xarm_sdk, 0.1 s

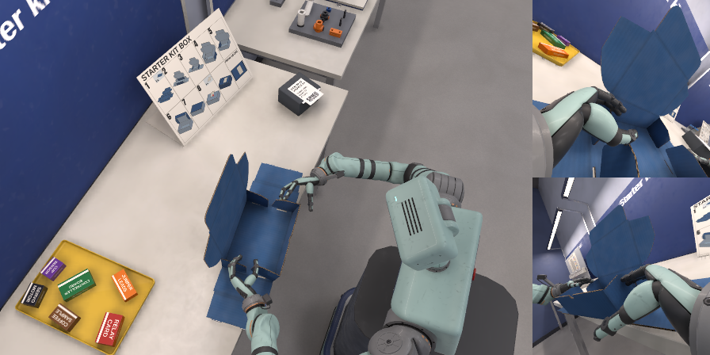R 482 -149 851, -11 97 -23, 93 18 33, 81, tips 13 -11 103, 17 87 105, 3 90 105. L 546 100 882, 12 -99 -11, -99 -12 5, 35, tips 14 -17 104, 17 -63 105, 6 -66 104. Base. Camera 321 509 2137, 19 -47 -86, -92 -38 0
right.set_servo_cartesian([482.4, -149.1, 850.6, 124.3, -66.3, 154.5])
right.set_gripper_position(850)
right.move_thumb(12.9, -10.8, 103.2)
right.move_index(17.4, 86.6, 105.0)
right.move_middle(3.4, 89.6, 104.9)
left.set_servo_cartesian([545.8, 100.1, 882.1, 153.9, -83.3, -57.0])
left.set_gripper_position(366)
left.move_thumb(13.7, -16.9, 104.1)
left.move_index(17.5, -62.8, 104.8)
left.move_middle(5.9, -65.7, 104.3)
base.move(0.0, 0.0, 0.0)

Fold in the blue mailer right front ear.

right.set_servo_cartesian([475.9, -135.4, 850.9, 123.8, -66.2, 154.8])
right.move_thumb(13.6, -11.1, 103.1)
right.move_index(17.9, 90.1, 104.0)
right.move_middle(3.5, 89.9, 104.8)
left.set_servo_cartesian([545.6, 100.2, 878.6, 144.7, -82.9, -47.9])
left.set_gripper_position(358)
left.move_thumb(13.2, -17.1, 103.6)
left.move_index(17.5, -64.1, 104.9)
left.move_middle(3.4, -66.9, 104.3)
